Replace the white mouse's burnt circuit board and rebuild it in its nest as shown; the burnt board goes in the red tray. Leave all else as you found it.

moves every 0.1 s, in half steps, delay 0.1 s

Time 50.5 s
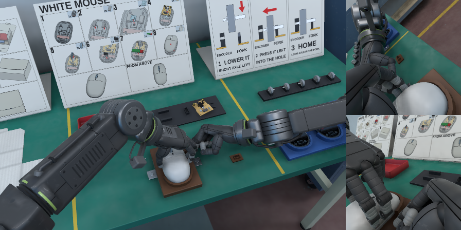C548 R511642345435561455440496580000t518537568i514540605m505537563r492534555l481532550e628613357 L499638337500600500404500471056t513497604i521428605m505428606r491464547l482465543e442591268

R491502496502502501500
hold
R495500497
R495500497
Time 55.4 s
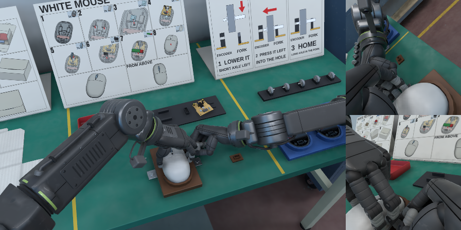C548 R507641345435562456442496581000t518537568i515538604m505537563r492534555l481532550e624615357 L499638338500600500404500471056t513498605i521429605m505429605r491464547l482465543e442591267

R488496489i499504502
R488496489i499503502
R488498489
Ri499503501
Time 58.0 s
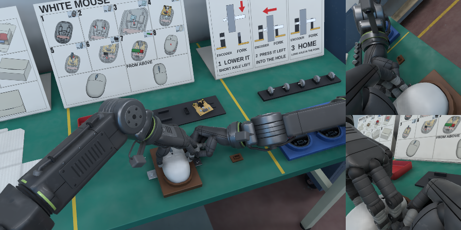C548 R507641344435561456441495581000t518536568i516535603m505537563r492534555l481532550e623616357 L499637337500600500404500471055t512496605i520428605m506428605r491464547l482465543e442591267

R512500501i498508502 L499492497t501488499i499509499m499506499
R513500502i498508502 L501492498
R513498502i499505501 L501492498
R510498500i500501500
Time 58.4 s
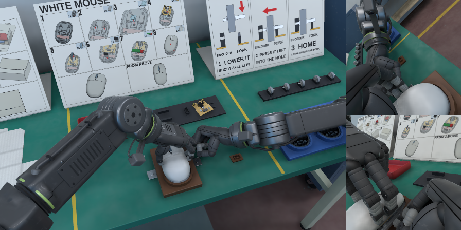C548 R509642344435561456441495581000t518537568i514540604m505537563r492534555l481532550e625615356 L499636337500600500404500471052t512494605i520429605m505429604r491464547l482465543e442590268

R506498499
hold
Ri500501500
hold
Ri500501500
Ri499503501
hold
Ri500501501
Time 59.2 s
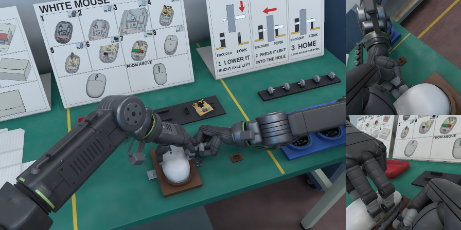C548 R510641344435561456441495581000t518536568i515538604m505537563r492534555l481532550e627615356 L499635337500600500404500471051t512494604i520430605m505430604r491464547l482465543e442590268

Ri500501500
Ri500501500 L501500498t502489500i499507500m500505500
L501502498
L501504498
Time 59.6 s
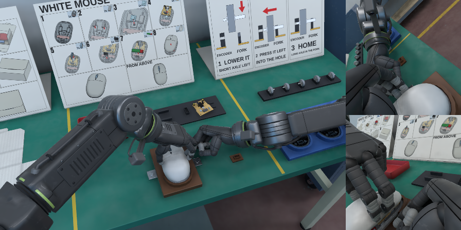C548 R510641344435561456441495581000t518537568i515539604m505537563r492534555l481532550e627615356 L499635338500600500404500471051t512494604i520430605m505430604r491464547l482465543e442590268

L501504498
L501504498
L501498498t501494500i500504500m500502500r500500501l500500501
hold
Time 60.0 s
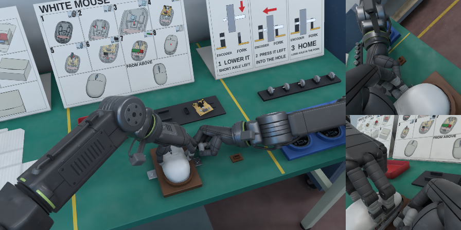C548 R510641344435561456441495581000t518537568i515540604m505537563r492534555l481532550e627615356 L499636338499600500404499471051t512494605i520430605m505430605r491464547l482465543e442590268

Lt502494500r500500502l500501502
hold
Lt501494500r500501502
Ll501500501
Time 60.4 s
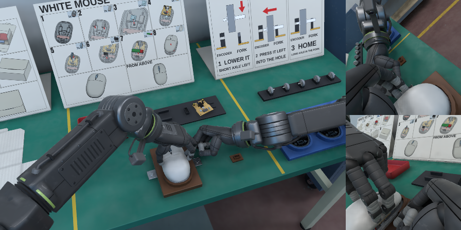C548 R510641344435561456441495581000t518537568i515540604m505537563r492534555l481532550e627615356 L499635338499600500404499471052t513494605i520430605m505430605r491465549l481466545e442590268

Lt500497500i500503500m500501500
L498500499t500499500i500501500m500501500r500499499l500500499
Lt500501500i500499500m500499500l499500499
Lt500502500i500498500m500498500
Lt500502500i500498500m500498500
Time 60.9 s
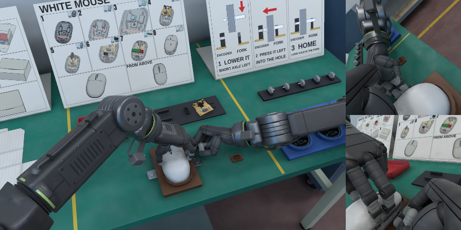C548 R510641344435561456441495581000t518537568i515540604m505537563r492534555l481532550e627615356 L499635338500600500404500471054t513495605i520428605m505429605r491464549l481466544e442590268

Lt500503500i500497500m500497500
L501498498t500507500i500492500m500491500r500500502l501500501
Lt500506500l501500502
Lr500502503l501500503
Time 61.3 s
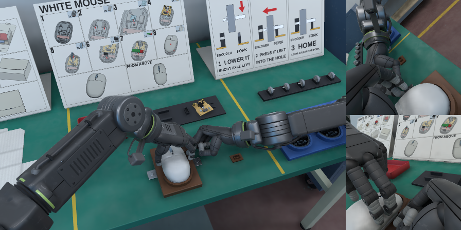C548 R510641344435561456441495581000t518537568i515540604m505537563r492534555l481532550e627615356 L499636338500600500404500471066t513501605i520422606m505422605r491464550l481466545e442590268

Lr500501504
Lr500501503l500500502
Lr500501502
Lr500500501l500500501
Lr500500501l500500501
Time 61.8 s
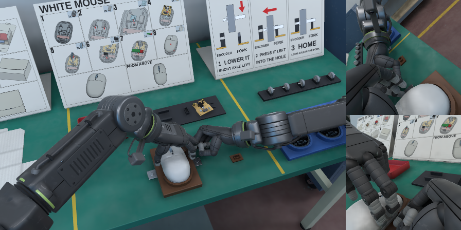C548 R510641344435561456441495581000t518537568i515540604m505537563r492534555l481532550e627615356 L499635338500600500404500471071t513503605i520419605m505419605r491466555l482466549e442590268

Lr500500501l501501502
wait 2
R509496501 L501500498
R515492506 L504502498
R522488508 L504504498
R523486509 L504504498
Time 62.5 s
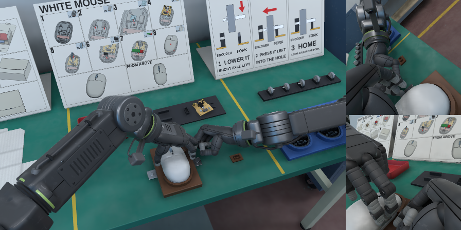C548 R511641345435561456441495581000t518537568i515540604m505537563r492534555l481532550e628614356 L499636338500600500404500471071t513503605i520419605m505419605r491466555l482467550e442590268

R524486507 L502506497
R524488507 L501508498
R517492504 L502510497
L501512496
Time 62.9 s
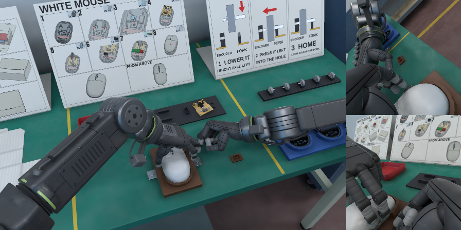C548 R515639346434561456441495581000t518537568i515540604m505537563r492534555l481532550e632611356 L499637337500600500404500471071t513503605i520419605m505419605r491466555l482467550e442591268

L501512496
L499510497
L501506498
hold
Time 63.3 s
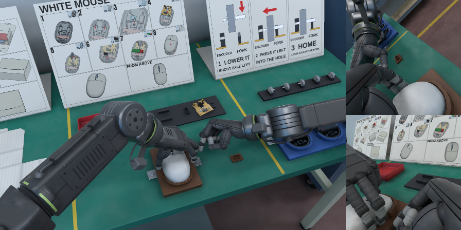C548 R516639347435561456441495581000t518537568i515540604m505537563r492534555l481532550e633611356 L499639337500600500404500471071t513503605i520419605m505419605r491466555l482467550e442592268

hold
hold
Lt500497500i499502500m500503500
Lt500495500i499504500m500505500
Li500504500m500505500
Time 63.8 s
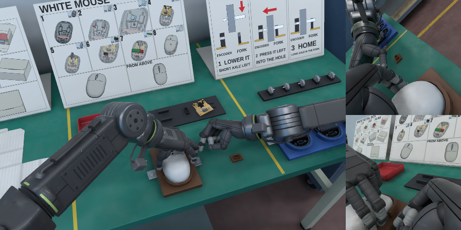C548 R516639347435561456441495581000t518537568i515540604m505537563r492534555l481532550e633611356 L499639337500600500404500471068t513502605i520420605m505420605r491466555l482467550e442592268

Lt500496500i500504500m500505500
Lt500501500i500504500m500505500
Lt500501500i500504500m500505500
Li500505500m501500500
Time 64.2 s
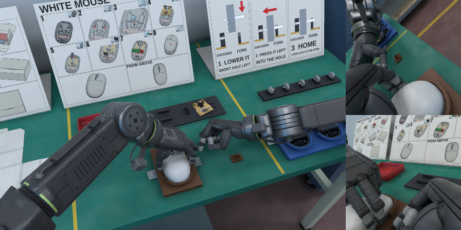C548 R516639347435561456441495581000t518537568i515540604m505537563r492534555l481532550e633611356 L499639337500600500404500471061t513500604i520426605m505426605r491466555l482467550e442592268

Lm500499500
Lt500495501i500501500m500502500
Lt500490501i500502500m500505500r500500498l500500498
Lt500487500i500504500m500506499
Lt500489500i499505500r500500497
Ll501500498
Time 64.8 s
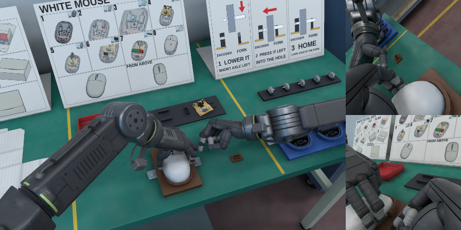C548 R516639347435561456441495581000t518537568i515540604m505537563r492534555l481532550e633611356 L499639337500600500404500471059t512498605i520427605m505427605r492466554l482467548e442592268

L501496498r500500498
L501494498r500500498l501500498
L501492498r500500498l500500498
L501492498
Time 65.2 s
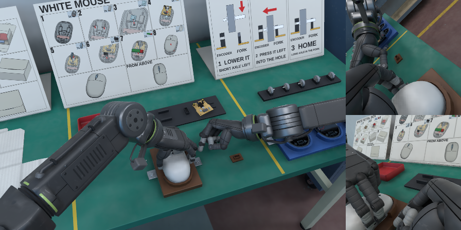C548 R516639347435561456441495581000t518537568i515540604m505537563r492534555l481532550e633611356 L499639337500600500404500471059t512499605i519427605m505427605r492466551l483467546e442592268

L501490498r500500498l500500498
L501490498
L501488498
L499486497r500499499l500499499
